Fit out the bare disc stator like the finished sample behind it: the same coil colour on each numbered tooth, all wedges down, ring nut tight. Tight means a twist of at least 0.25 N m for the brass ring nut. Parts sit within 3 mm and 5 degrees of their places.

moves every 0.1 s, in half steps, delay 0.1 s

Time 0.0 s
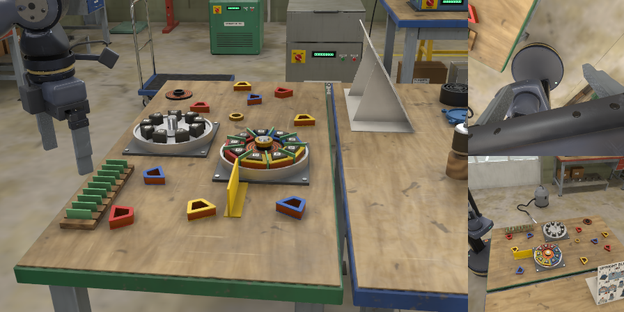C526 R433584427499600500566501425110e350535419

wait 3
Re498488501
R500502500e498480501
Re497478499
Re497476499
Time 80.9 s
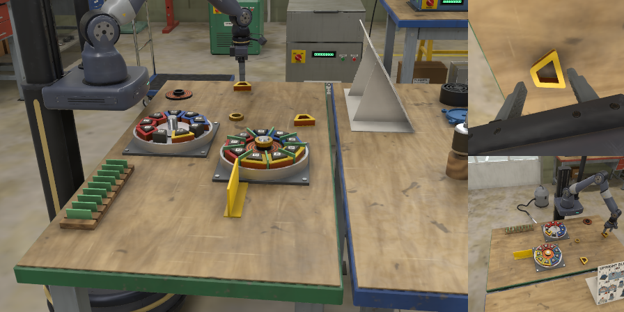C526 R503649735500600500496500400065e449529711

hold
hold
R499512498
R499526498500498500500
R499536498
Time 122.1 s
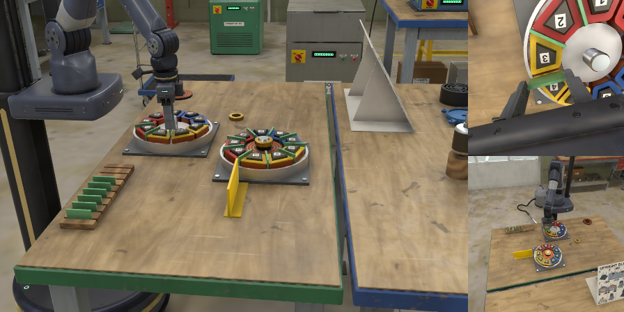C526 R448640595500600500497500600057e409513626

R498524501
R498522501
R498522501
R500516500
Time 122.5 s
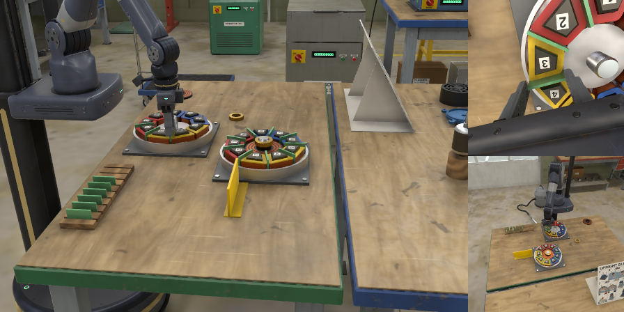C526 R448645595500600500497500600057e412516624

R498510501
R498502501
hold
hold
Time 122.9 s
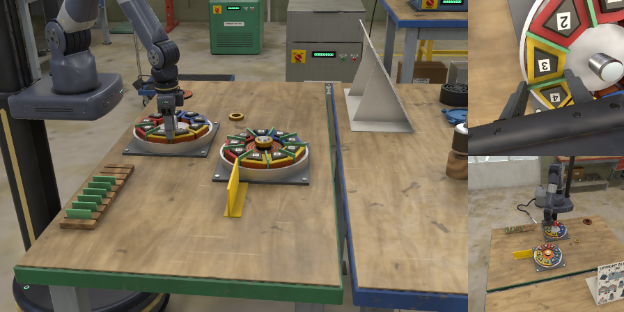C526 R448647596500600500497500600057e412516624

R500498500500500500515
R500496500500500500513
R500494500
R498490501
R498484501
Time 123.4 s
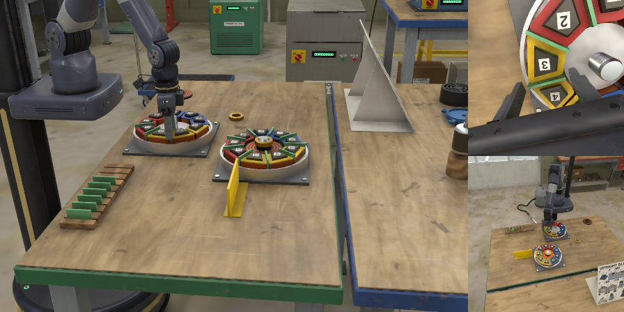C526 R448646595500600500497500600070e412516624

R494478496500496500500
R479472470500478500500
R461472440498458501500
R441480414498440501500
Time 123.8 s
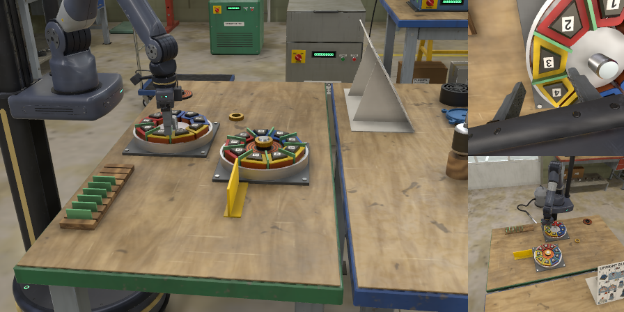C526 R445641591500600500486500599070e407513623

R431490399500428500500
R426500392501424502500
R427506394499424503500
R428510393498424501500
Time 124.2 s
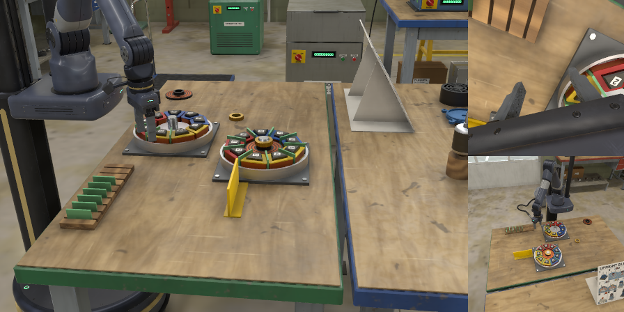C526 R430639569500600500437500578070e399516611

R429512395500424500500
R432516402501428502500
R441518414499436503500
R457514436498452501500
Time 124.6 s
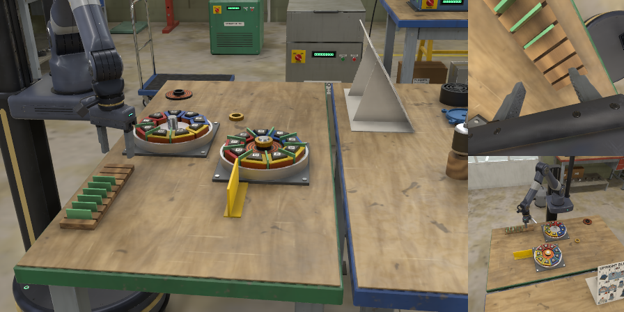C526 R415642547500600501406500534070e392523599

R470510458498468501500
R485504480498484501500
hold
hold
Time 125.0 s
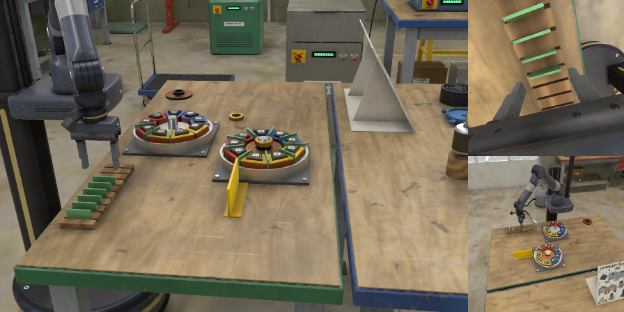C526 R410644539500600500401500514070e390526595

R501500502
R501502502
R503512501
R505524502
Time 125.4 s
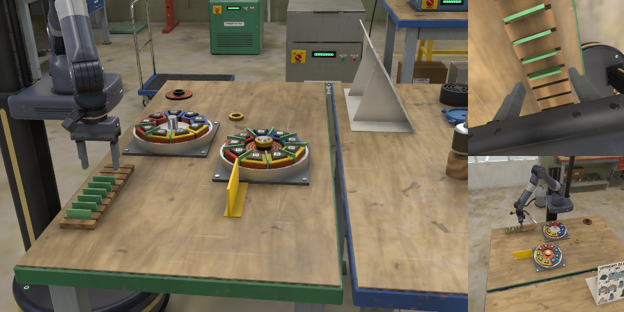C526 R410645539500600500401500514070e390526595

R503532501
R500532500
R498524501
R499512503
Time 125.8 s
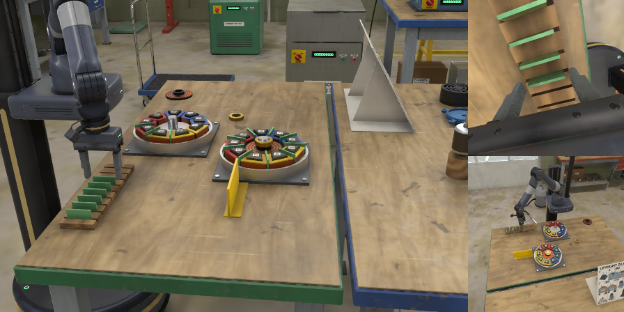C526 R411652539500600500401500514070e392530592

R499504503
hold
R500498500500500500479
hold
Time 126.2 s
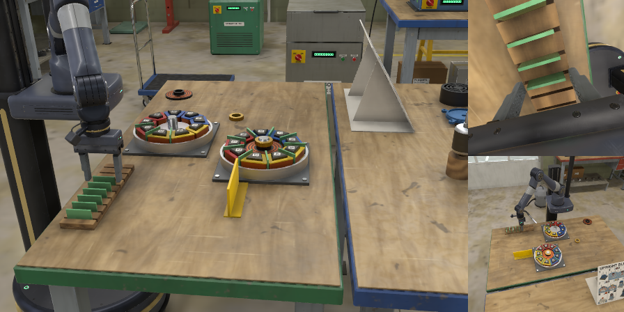C526 R411653539500600500401500514067e392531592

R501500502
hold
hold
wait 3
R499492503
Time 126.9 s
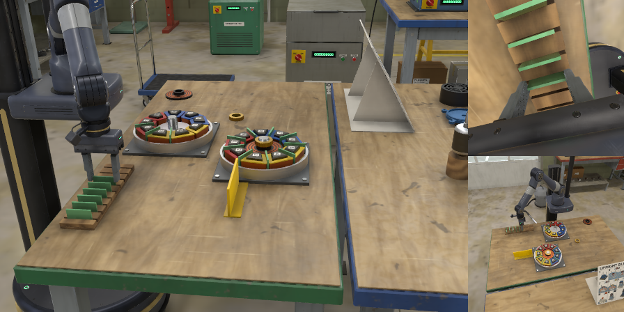C526 R411653539500600500401500514057e392531592

R499480503
R498464501
R502454504
R517448521500506500500
